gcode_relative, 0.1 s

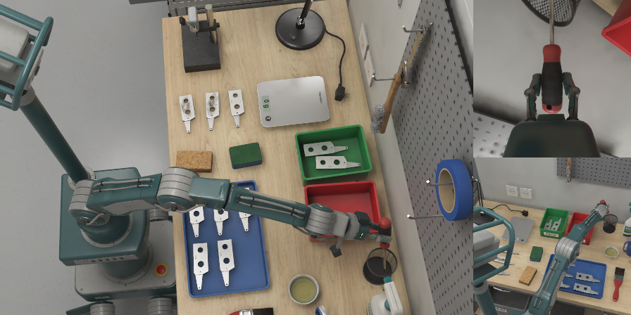R 816 -201 180, 87 -12 -47, -14 86 -49, 33. Base. Camera 468 -698 1814, -1 42 -91, 99 -9 -5

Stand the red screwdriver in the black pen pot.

G91 G1 X-0.3 Y-2.1 Z-7.6 A0.0 B0.0 C0.0 S0.0
